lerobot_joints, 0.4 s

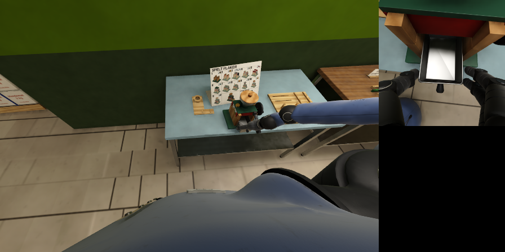R joints 76 81 -123 119 -21 -36 -159, 560 -526 53, 44 -3 -90, -7 -100 0, 102, tips 0 -63 177, 15 61 178, -15 61 178. Torso joints 924. Base. Camera 123 -25 892, 53 -11 -84, -20 -98 -1
{"j1.pos": 76.3, "j2.pos": 80.8, "j3.pos": -122.9, "j4.pos": 118.9, "j5.pos": -21.3, "j6.pos": -35.5, "j7.pos": -159.5, "grip.pos": 67, "thumb_x.pos": 0.0, "thumb_y.pos": -62.8, "thumb_z.pos": 176.6, "index_x.pos": 15.2, "index_y.pos": 61.3, "index_z.pos": 178.3, "middle_x.pos": -15.2, "middle_y.pos": 61.3, "middle_z.pos": 178.4, "t1.pos": 923.9, "forward.pos": 0.0, "left.pos": 0.0, "turn_left.pos": 0.0}

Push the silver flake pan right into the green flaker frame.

{"j1.pos": 75.1, "j2.pos": 82.7, "j3.pos": -122.9, "j4.pos": 121.4, "j5.pos": -22.5, "j6.pos": -36.3, "j7.pos": -159.5, "grip.pos": 64, "thumb_x.pos": 0.0, "thumb_y.pos": -59.1, "thumb_z.pos": 176.6, "index_x.pos": 15.2, "index_y.pos": 57.3, "index_z.pos": 178.3, "middle_x.pos": -15.2, "middle_y.pos": 58.3, "middle_z.pos": 178.4, "t1.pos": 923.9, "forward.pos": 0.1, "left.pos": 0.0, "turn_left.pos": 0.0}
